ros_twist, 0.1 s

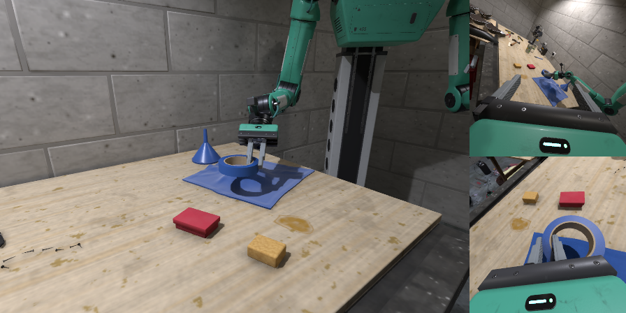R 500 -411 93, 78 -4 -63, -6 -100 -1, 20. L 473 116 307, 23 -97 -7, -88 -24 40, 110. Camera 1143 -364 323, -94 -15 -31, -15 99 -1

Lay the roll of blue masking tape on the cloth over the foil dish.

right_twist: {linear: {x: -0.227, y: 0.016, z: 0.005}, angular: {x: -0.01, y: -0.03, z: -0.14}}
right_gripper: {position: 0.001}
left_twist: {linear: {x: 0.000, y: 0.000, z: 0.000}, angular: {x: 0.00, y: 0.00, z: 0.00}}
left_gripper: {position: 0.110}
